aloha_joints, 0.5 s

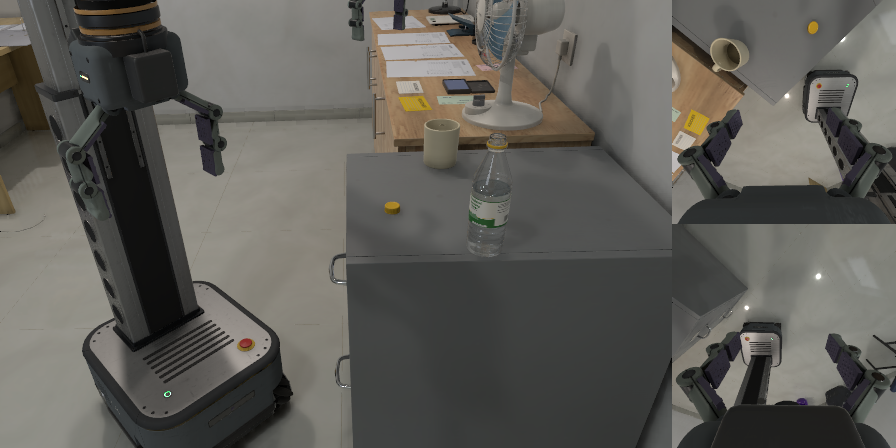R joints 49 0 47 0 -96 0, 641 -216 305, 0 0 -100, 0 -100 0, 106. L joints -22 77 116 69 -76 26, 367 397 311, 0 0 -100, 0 -100 0, 106. Torso joints 889. Camera 1086 -399 536, -63 58 -52, 69 72 -4
[-0.378, 1.347, 2.020, 1.207, -1.325, 0.453, 1.00, 0.854, 0.000, 0.827, 0.000, -1.680, 0.000, 1.00, 0.889]

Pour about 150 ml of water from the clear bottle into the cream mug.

[-0.361, 1.305, 2.013, 1.181, -1.356, 0.437, 1.00, 0.858, 0.000, 0.813, -0.001, -1.670, 0.000, 1.00, 0.870]
